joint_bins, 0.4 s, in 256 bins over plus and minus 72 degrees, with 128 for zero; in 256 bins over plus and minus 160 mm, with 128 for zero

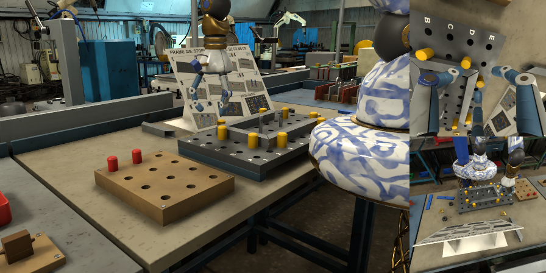R joints 13 24 -20 115 12 41 21, 417 -207 122, 2 -1 -100, 48 -88 2, 59, tips 0 -37 147, 32 19 146, -32 19 147. Torso joints 594. Base. Camera 432 638 298, 2 -96 -29, -100 -1 -2

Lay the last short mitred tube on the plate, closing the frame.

134 131 135 121 124 131 104 106 128 128 128 128 128 128 128 128 128 128 128 128 128
